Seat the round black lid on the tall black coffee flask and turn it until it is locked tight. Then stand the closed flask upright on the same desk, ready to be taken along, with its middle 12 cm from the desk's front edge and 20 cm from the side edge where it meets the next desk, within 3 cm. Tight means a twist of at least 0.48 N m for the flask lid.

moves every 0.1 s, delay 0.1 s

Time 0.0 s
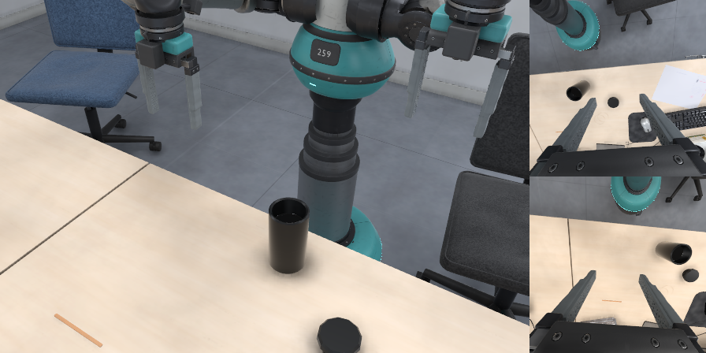C539 R461611423500600500585500447080e443576483 L558591389500600500585500447080e607541434

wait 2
Le503507495
Le504511492
R501501500500501499500 L502502500500499500500
R504504500500504496500e498500503 L508506503500495500500
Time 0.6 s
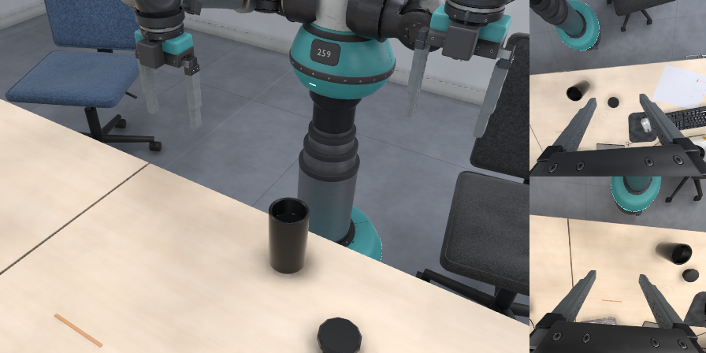C539 R461611423500600500585500447080e443577483 L558591389500600500585500447080e608543433

R508509500499509492500 L515512507500491500500
R513513500499514488500 L523520511500485500500
R516516500499516485500 L530526514500480500500
R519517500499518483500 L535531515500477500500
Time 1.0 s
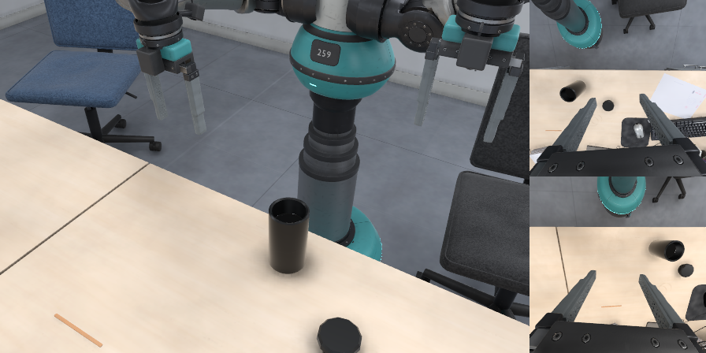C539 R465615423514599498575488434080e440581486 L566598392500600500593500463080e619550436

R520517500499519482500 L536533515500476500500
R517516500499518483500 L531531513501476500500
R514515500499516485500 L526529510501477500500
R514515499498516485500 L519529506501477499500e516541502
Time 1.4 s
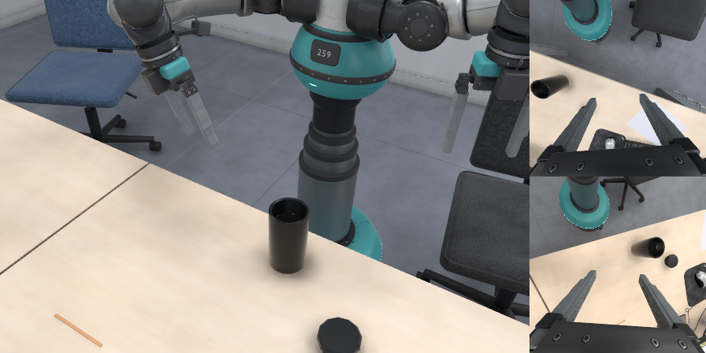C539 R472621423534593491552473419080e436589490 L579610398499600500600501494080e631564439

R515515499498517485500 L512530502501477499500e510524504
R514515499499517484500 L506531498500476499500e505510504
R516516499499518483500 L496534492500473499500e499519493
R516516499499518483500 L489534487500474499500
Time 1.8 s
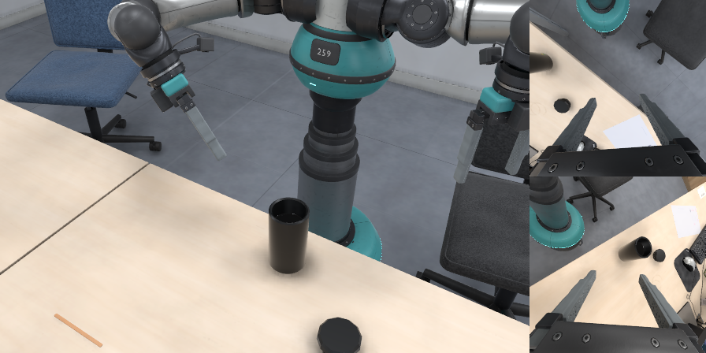C539 R479628423551583478523462410080e433597499 L584623399499600500596501529080e636577440

R512512499499514487500 L485525486500482500500e481567473
R508508500499510491500 L484515488500488500500e476560476
R506507499499508492500 L483511489500490500500e477535481
R505507499499508492500 L484511489500491499500e482517486
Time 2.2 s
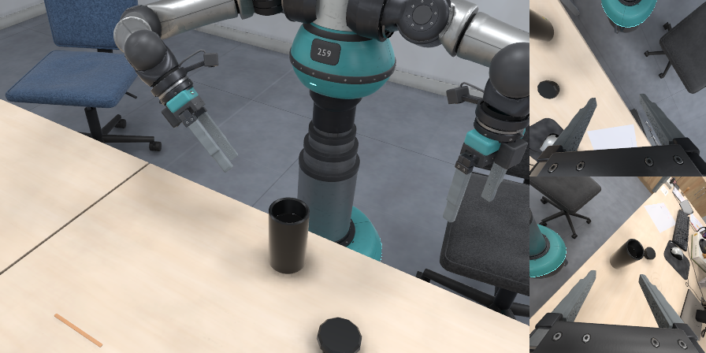C539 R484633422560572465495460409080e431605508 L579634393500600500583500556080e629599430

R508508499499510491500 L481513486500491500500e480515485
R512513498499514487500 L471516480499488500500e471517481
R515518498499518483500 L462519476499486500500e461519478
R514518498498520482500 L457519474500485500500e457516478
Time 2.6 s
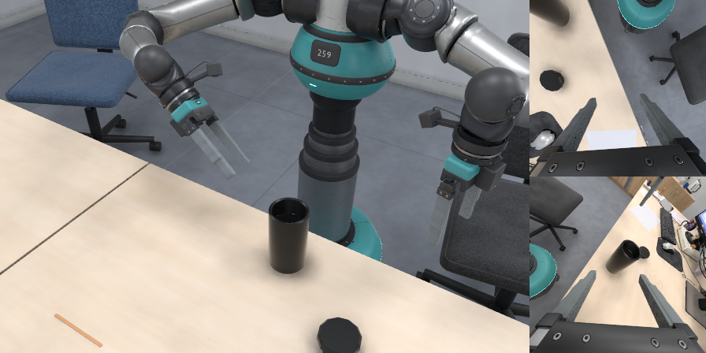C539 R488638422564562454474461412080e431610514 L569640387500600501573500568080e619607423

R514518498498520482500 L458520473500485500500
R513517497499520481500 L458520472499485500500
R512516497499521481500 L459520473499485500500
R512516498498520482500 L459519474499485501500
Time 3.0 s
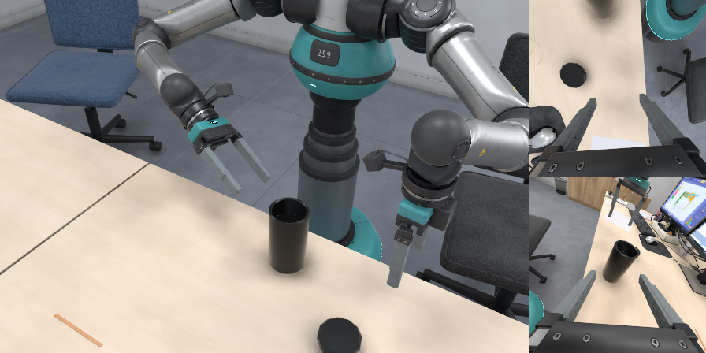C539 R494646421561543434439472426080e432618524 L551648375501600501556499583080e599614414

R512515498498518483500 L461518475499486501500
R511514498498517484500 L465517476499487500500e460495494
R508513499499516485500 L471515478499489500500e465491496
R505512500499513489500 L480511484499492501500
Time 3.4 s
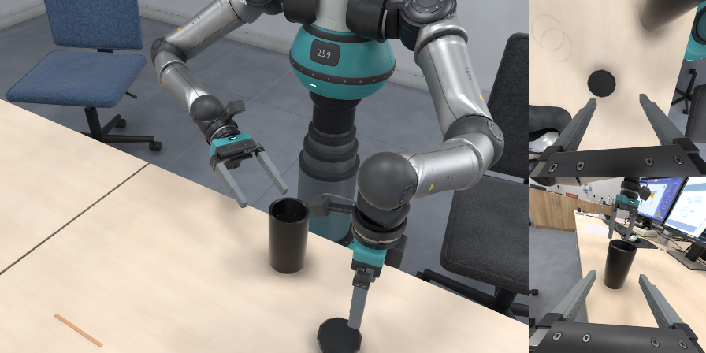C539 R499652420549527417416489447080e442634531 L534656364501600501537499593080e579614410

R503509500499509493500 L487507490499495501500
R502505500500505497500 L494504495
hold
R500500499500500500500
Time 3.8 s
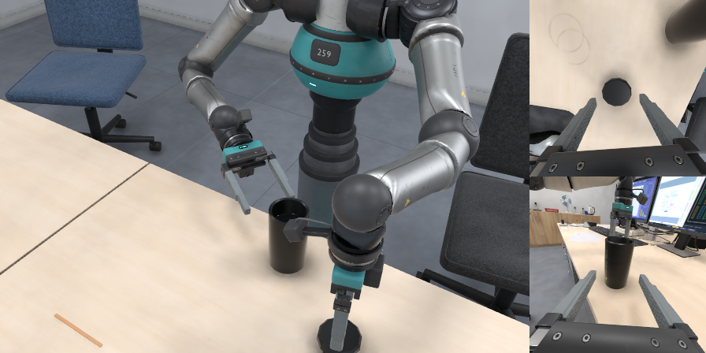C539 R501656420540521411409500459080e455646537 L527659360500600501529499596080e571611410

hold
R500500500
R502500498 L500502500
R506502490 L501506499
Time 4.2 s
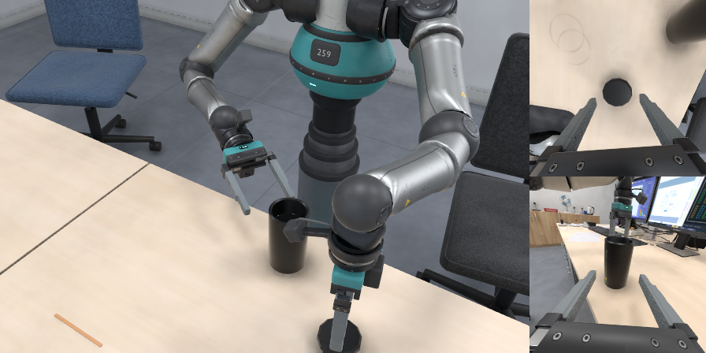C539 R501656420540521411409500459080e454646537 L528660360500600500529500596080e571611410

R510505480 L502510499
R514507470 L501515499
R517508465 L501517499
R516509466 L501516499
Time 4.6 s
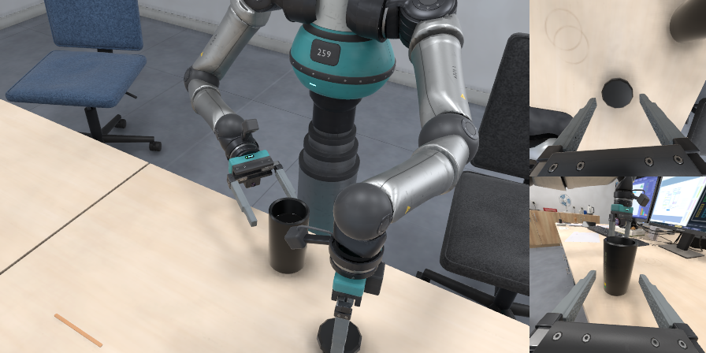C539 R505658412540521411409500459080e459650529 L528664359500600500529500596080e571613410

R514508471 L501513499
R510505478 L500510500
R506504485 L499507500
R502502493
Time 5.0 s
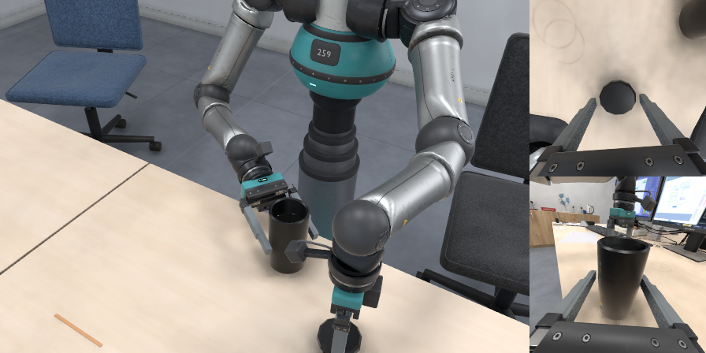C539 R511661398540521411409500459080e466653515 L528670359500600500529500596080e570615411

hold
R500500500
hold
R500500500500500500460 L500500500500500500460
R500500500500500500460 L500500500500500500460
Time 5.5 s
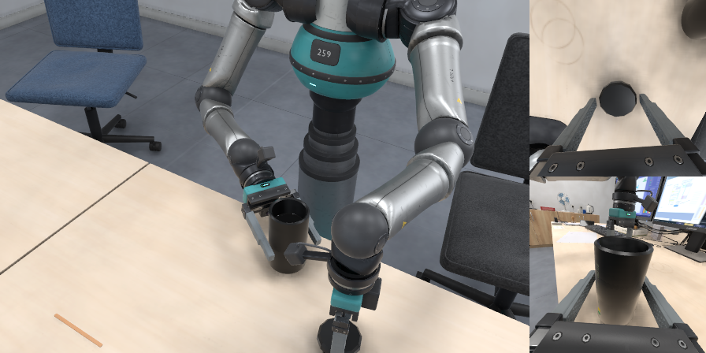C539 R512662397540521411409500459080e466653514 L528670359500600500529500596079e570616411

R500500500500500500460 L500500500500500500460
R500500500500500500490 L500500500500500500460
R500500500500500500490 L500500500500500500490
R500500500500500500490 L500500500500500500490
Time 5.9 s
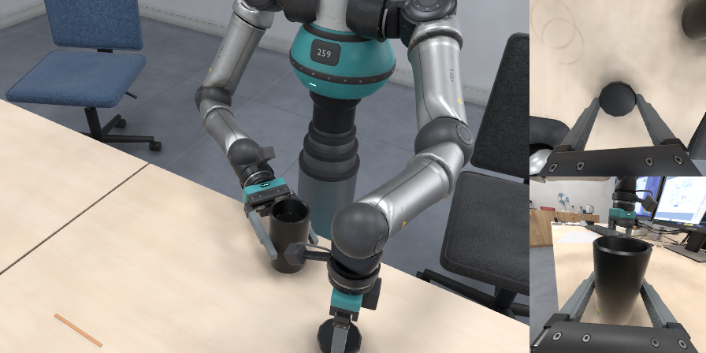C539 R512662397540521411409500459070e466653514 L528670359500600500529500596065e570616411

L500498500500500500490
L500491500
L500483500
L500475500
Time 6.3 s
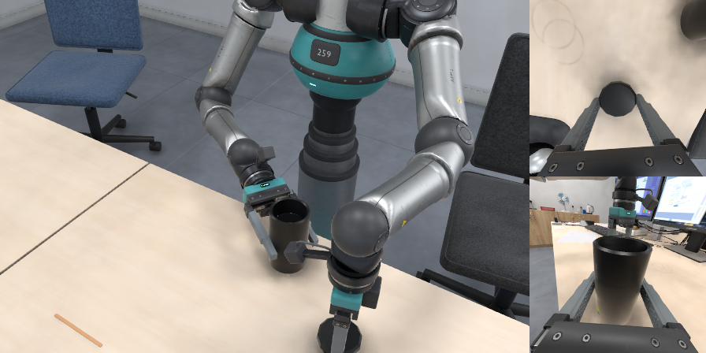C539 R512662397540521411409500459070e466653514 L528669359500600500529500596065e570615411

L500472500
L500476500
L500485500
L500493500
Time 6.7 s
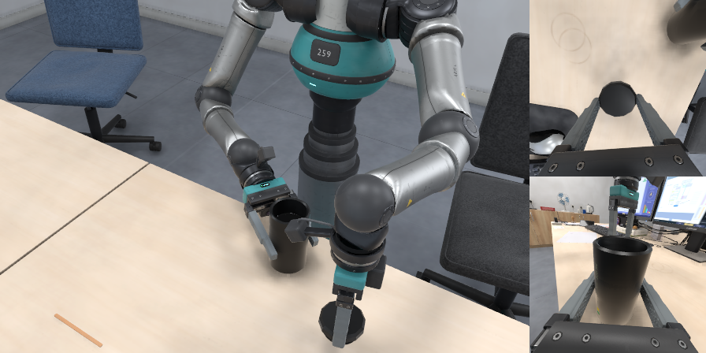C539 R512662397540521411409500459070e466653514 L528657359500600500529500596065e571611410

hold
hold
L497494507500502500500
L493486514500505500500e506498499
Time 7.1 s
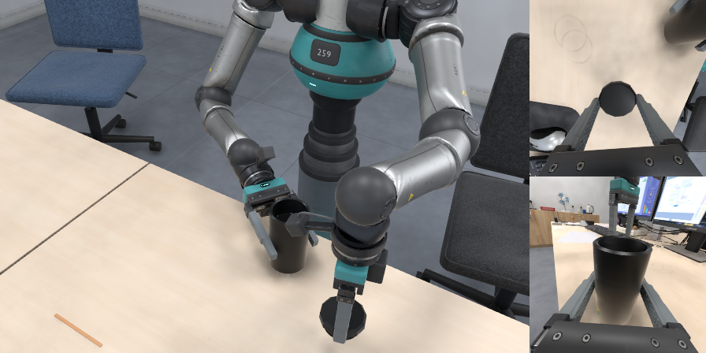C539 R512662397540521411409500459070e466653514 L528656359500600500529500596065e571610409

L489477523500508500500e509492497
L485470531500510500500e511484496
L483467539500512500500e511478495
L482468543501514500500e509474495
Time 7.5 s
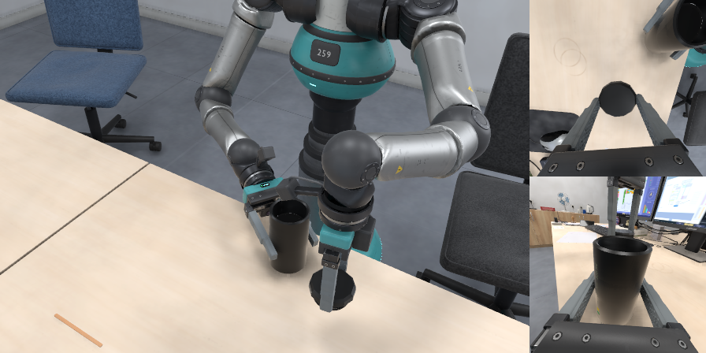C539 R512662397540521411409500459070e466653514 L522645371500600499542501591065e576604408

L481474547502515500500e504473495
L479481549502515500500e502473497
L480490548501514500500e499475498
Re500500499 L482497544501513501500e496479499
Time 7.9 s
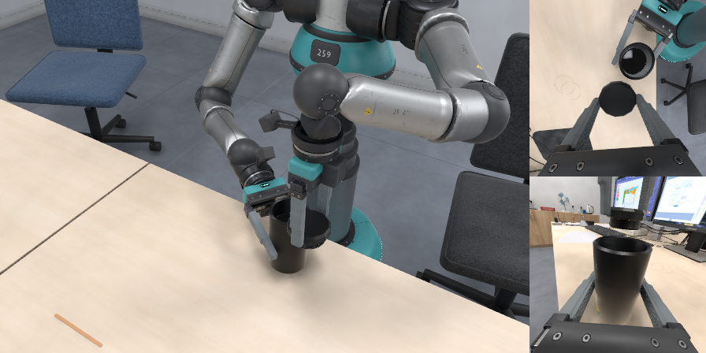C539 R512662397540521411409500459070e466653514 L515636388500600500559500581065e577596407

L487504532501509500500e496490499
Re499500500 L492506518501505500500
L496504508
hold
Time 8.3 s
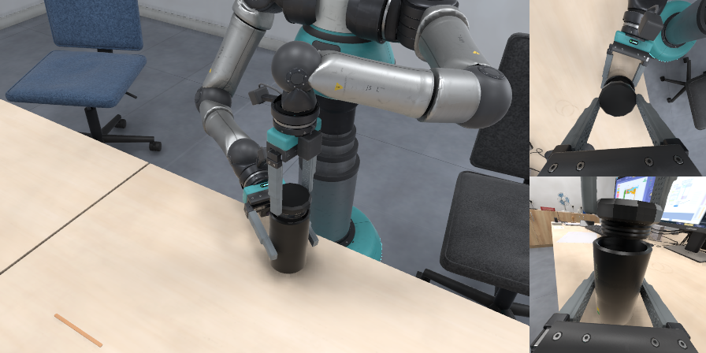C539 R512662397540521411409500459070e466653514 L509637403501600500570499572065e575590406

hold
hold
L501502500
L502504500
L502505500
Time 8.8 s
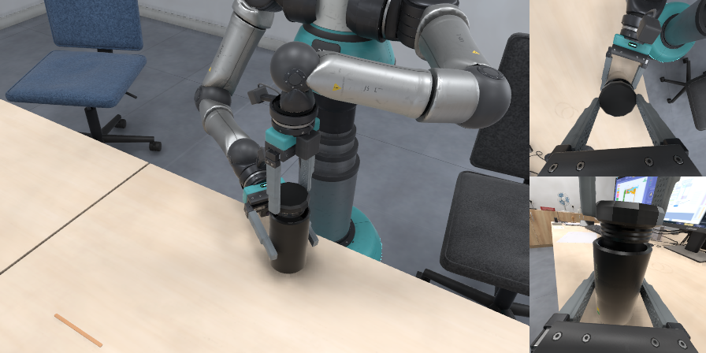C539 R512662397540521411409500459070e466653514 L509638403500600500570499572065e575591406

L501506499
L501508499
L501508500
L500507500
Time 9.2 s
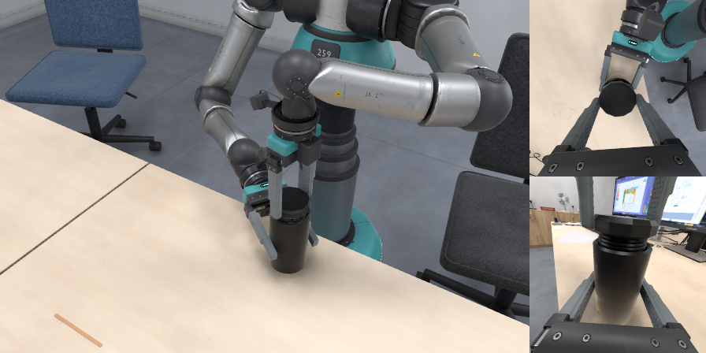C539 R512662397540521411409500459070e466653514 L510640403500600501570499572065e576593406

L500507500
hold
hold
L501503500500510500500
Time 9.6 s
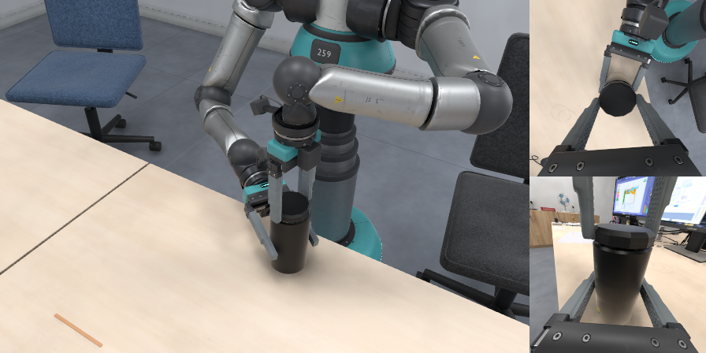C539 R512662397540521411409500459070e466653514 L510642403500600500570500572065e576593406

L501503500500520500500
L500503500500531500500
L500503500500541500500
L500503500500548500500
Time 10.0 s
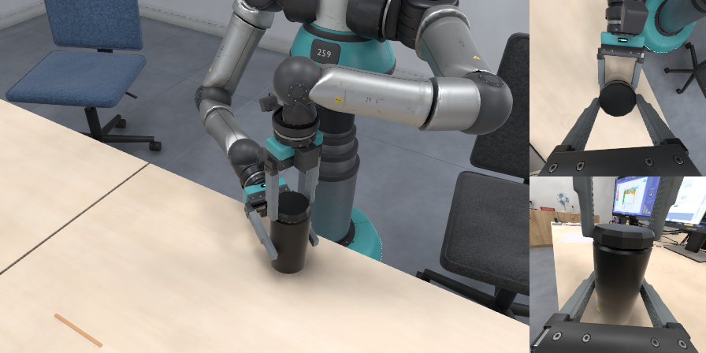C539 R512662397540521411409500459070e466653514 L510642403500600500590500543065e576593406

L500503500500552500500
L500503500500554500500
L501503500500554500500e501498500
L501503500500554500500e501497500
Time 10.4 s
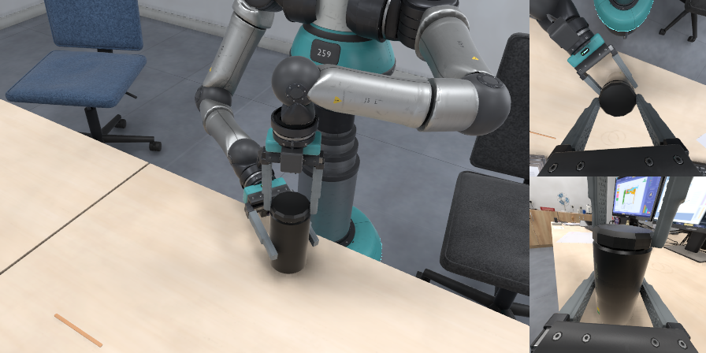C539 R512662397540521411409500459070e466653514 L509642403500600500598500478065e576594406

L501503500500554500500
L501503500500554500500
L501503500500554500500
L501503500500554500500
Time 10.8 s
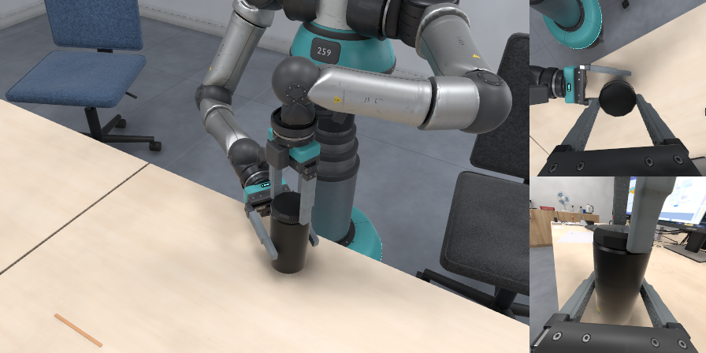C539 R512662397540521411409499459070e466653514 L509642403499600500543501410065e576593406

L502503500500554499500
L502503500499554499500
L502503500500554500500e502499500
L502503500500554499500e502498500
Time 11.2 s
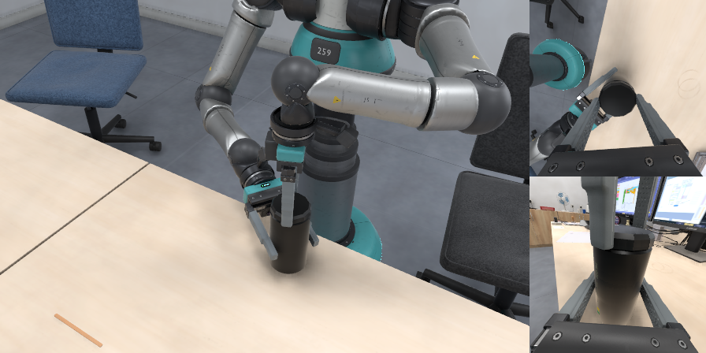C539 R512662397540521411409499459070e466652514 L509642403499600500465500406065e576593406

Re498503500 L502503500500554499500e501498500
L502503500500554499500e501500500
L502503500500554500500e501500500
L502503500500555500500
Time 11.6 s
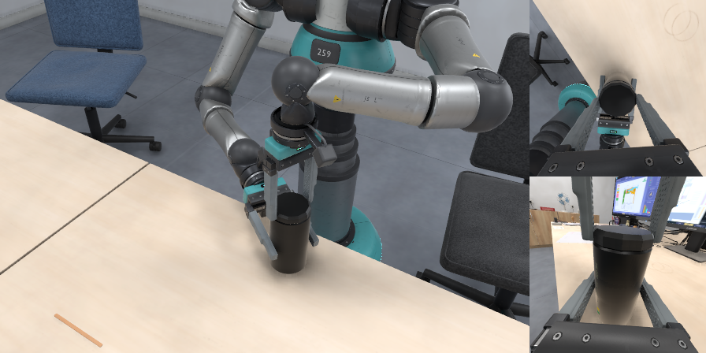C539 R512662397540521411409500459070e466653514 L509642403499600500409500460065e576592406

L502503499499554499500
L502503499500550499500
L502503499500546500500
L501503499500539500500
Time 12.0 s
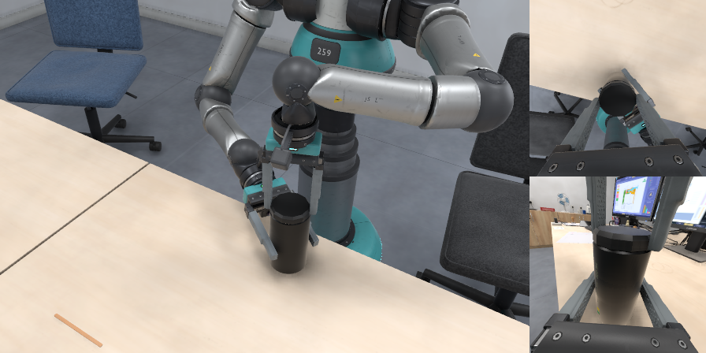C539 R512662397540521411409500459070e466653514 L509643404499600501406499534065e577593406

L501503499499532499500
L501503499499527499500
L501502500500522500500
L501502501500514499500
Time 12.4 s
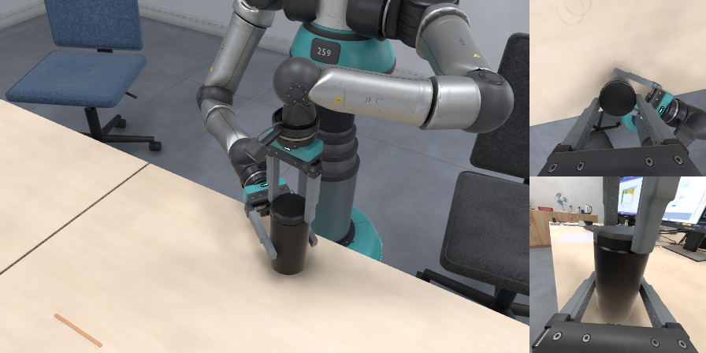C539 R511662397538521410408500461068e468654515 L510643403499600500428500570065e577593406

hold
hold
hold
L501502501500504500514
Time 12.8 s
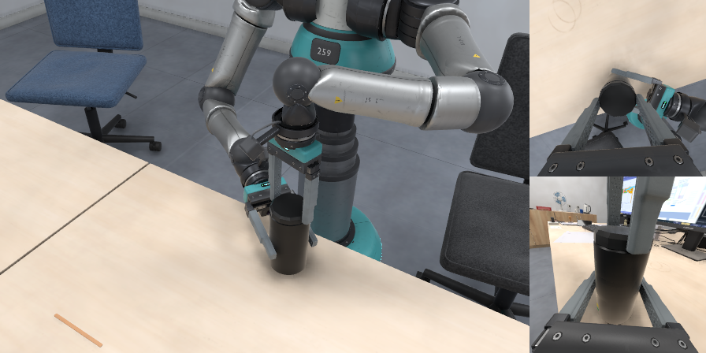C539 R511662397538521410408500461068e468654515 L510643403500600500432500574065e577593406

hold
hold
hold
L500495500
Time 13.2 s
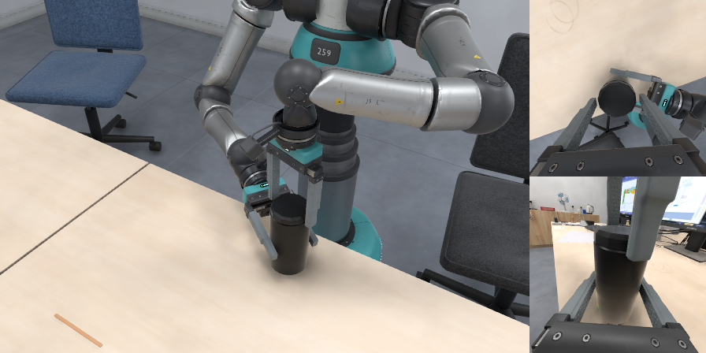C539 R512662397540521411409500459068e466653514 L510643403499600500434500576079e577593406

L500486500
L500475500e497485499
L500464501e497479500
R500498500 L501459501e496475501
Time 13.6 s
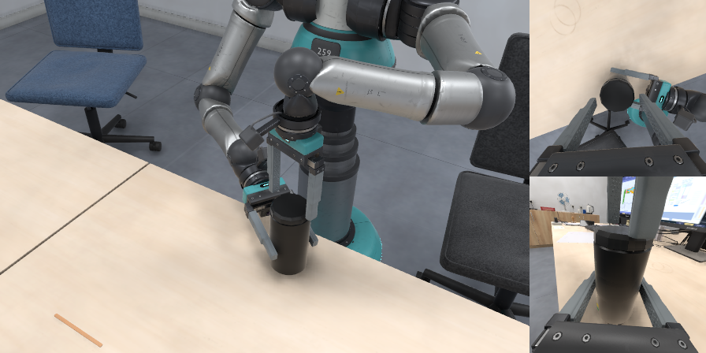C539 R512662397540521411409500459068e466652514 L510635403500600500435500576079e576587406

R500494500 L500457500e496468503
R500489500 L500463500e497467504
R501482500 L500472500e498475504
R501485499 L501485500
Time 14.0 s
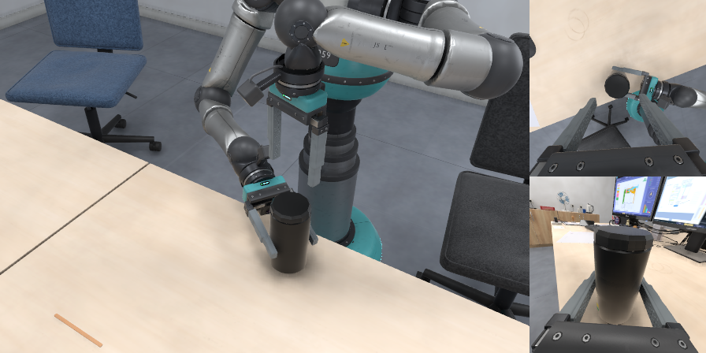C539 R512660397540521411409500459068e466653514 L510620403499600500435500576079e575577407

R500492500 L500494500
hold
R500498500
hold
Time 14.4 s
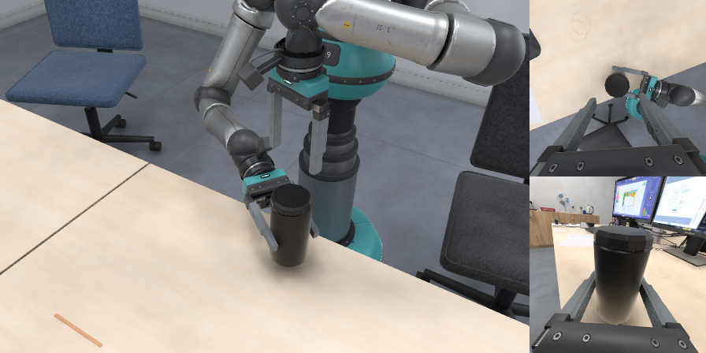C539 R512656397540521411409500459068e466653514 L510616403500600500435500576079e575574408

R495499502
R486499507
R474499512
R463498516
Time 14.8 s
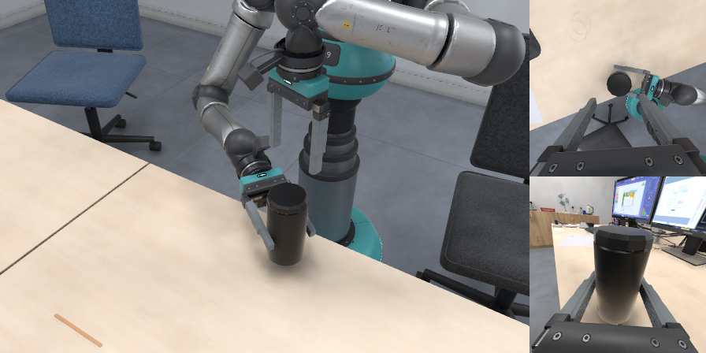C539 R508656399540521411409500459068e461651517 L510616403500600500435500576079e575574408

R456498519
R453499521e453457521
R456500520e454450515
R462500517
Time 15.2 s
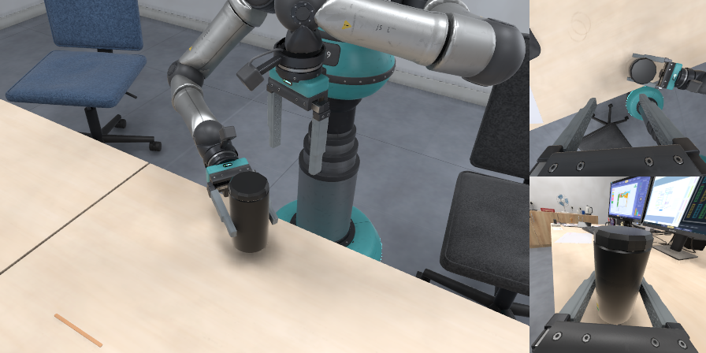C539 R491656406540521411409500459068e446640524 L510616403499600500435500576079e575574408

R468500514 L501500500
R468499514
R462499518
R460499521
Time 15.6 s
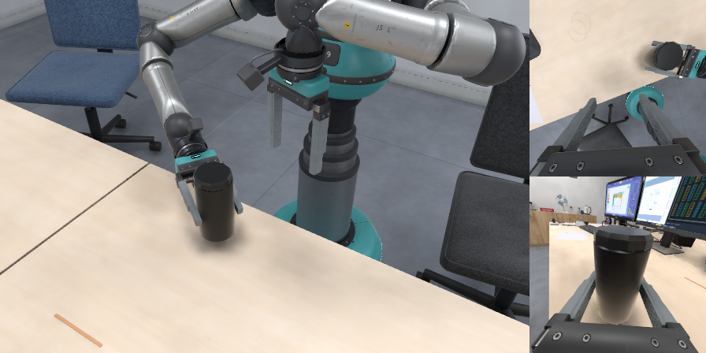C539 R476656413540521411409500459068e432618526 L510616403500600500435500576079e575574408

R467505517
R477511511
R488513504
R496510501
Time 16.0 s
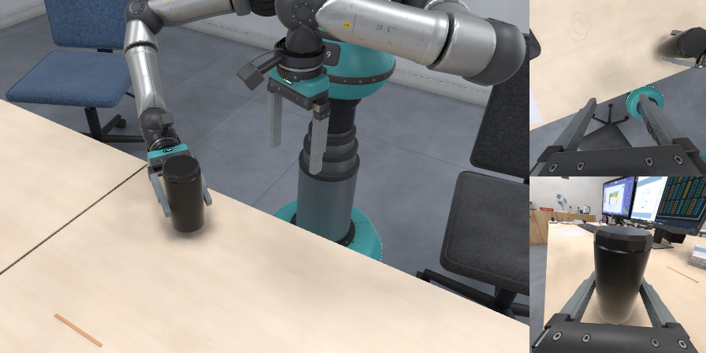C539 R461660421540521411409500459068e429607528 L510616403500600500435500576079e575574408

R500506500
hold
hold
R500502500500500500514
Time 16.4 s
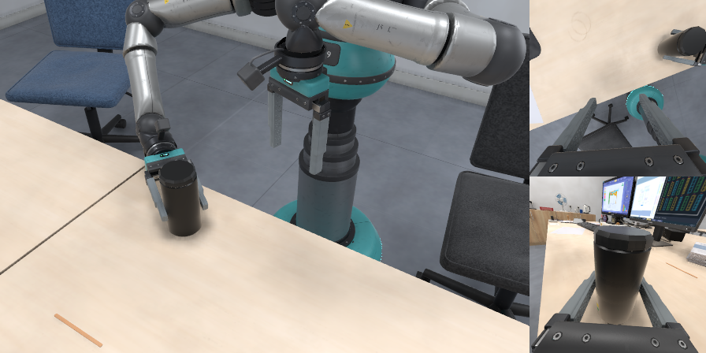C539 R460662421540521411409500459068e429608527 L510616404500600500435500576079e575574408

hold
hold
hold
R500499502
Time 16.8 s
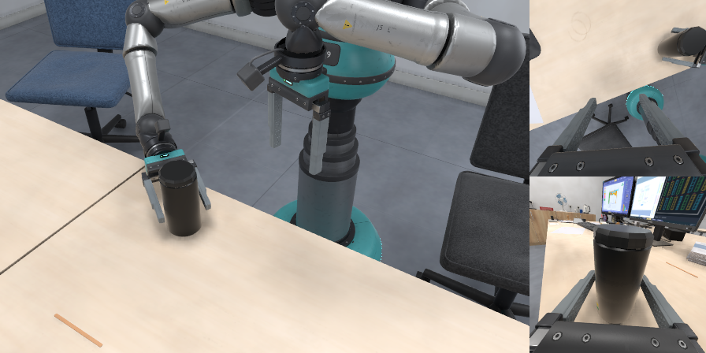C539 R460662421540521411409500459080e429608527 L510616403500600500435500576079e575574408

R497498508
R492496517
R486494528
R484491536
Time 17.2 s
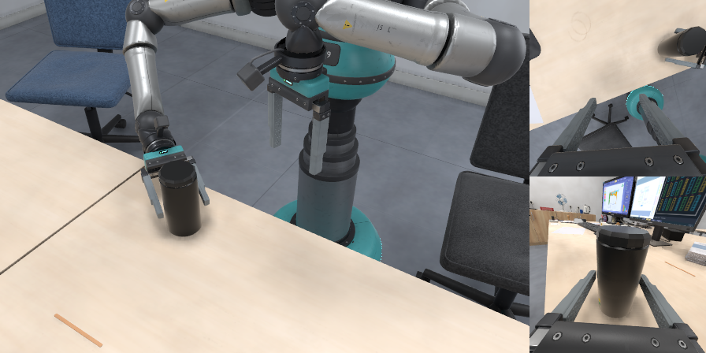C539 R458661426540521411409500459080e428605534 L510616403500600500435500576079e575574408

R484488537
R486486533
R489487524
R493490515
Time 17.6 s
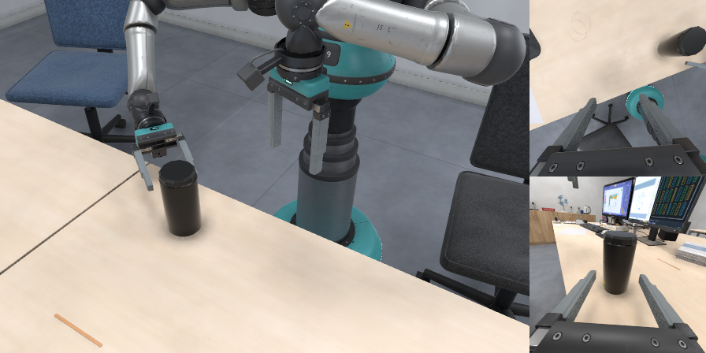C539 R452656440540521411409500459080e429599544 L510616403500600500435500576079e575574408

R497495507
R499499502
hold
hold
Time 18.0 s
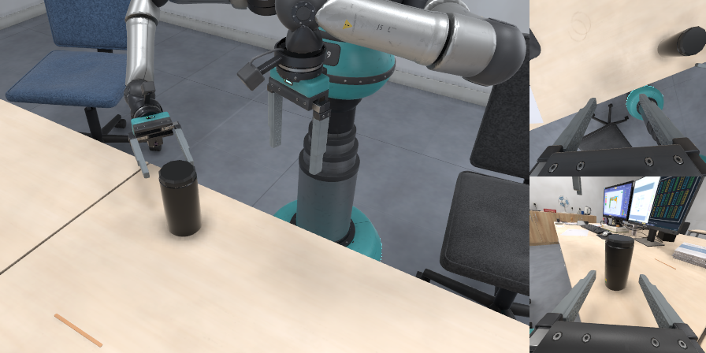C539 R450654444540521411409500459080e430597549 L510616403500600500435500576079e575574408

hold
hold
hold
hold
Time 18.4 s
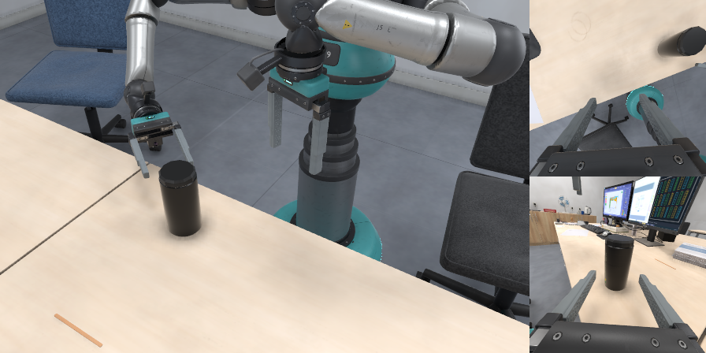C539 R450654444540521411409500459080e430597549 L510616403500600500435500576079e575574408

hold
hold
hold
hold
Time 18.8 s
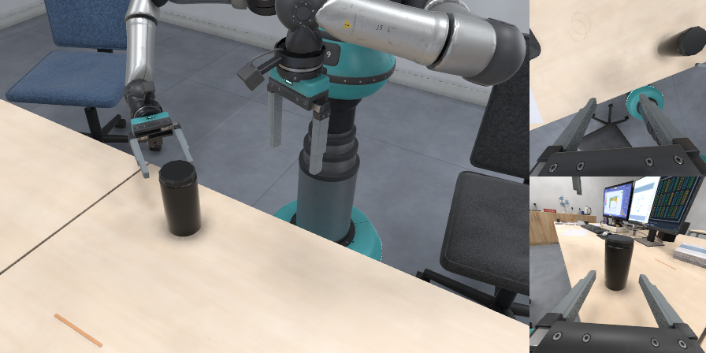C539 R450654444540521411409500459080e430597549 L510616403500600500435500576079e575574408

done
